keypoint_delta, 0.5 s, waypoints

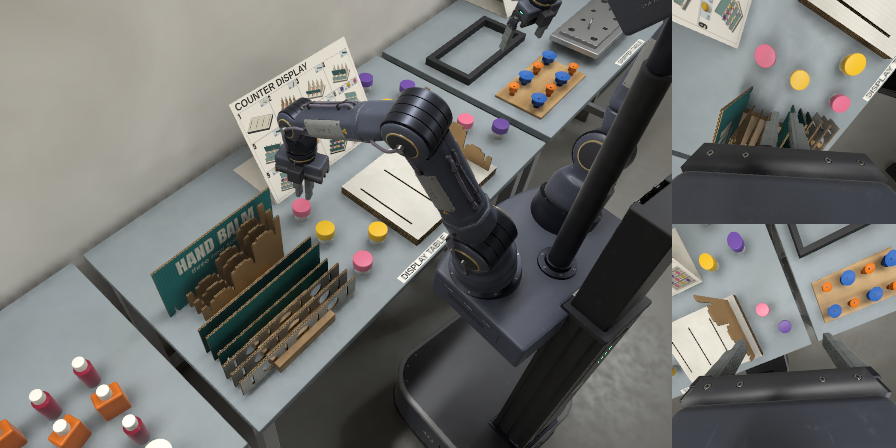R 488 854 1316, -10 98 17, 87 0 49, 110. L -75 976 883, 0 100 2, 93 1 -38, 14. Base. Camera 1183, 0 78 63, 100 0 0

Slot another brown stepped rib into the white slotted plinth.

R499500500 L417499367493500486506501506 B500500500
